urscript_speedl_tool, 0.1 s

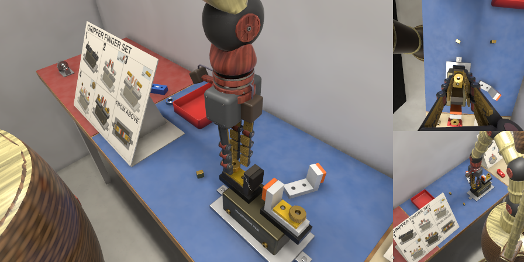R 39 410 372, 1 100 0, 69 0 73, 26. Camera 554, -6 66 75, 100 9 0

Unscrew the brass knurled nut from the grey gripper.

speedl(in_tool([-0.007, -0.005, 0.000, -0.01, 0.00, -2.08]), a=5)
rq_move(229)
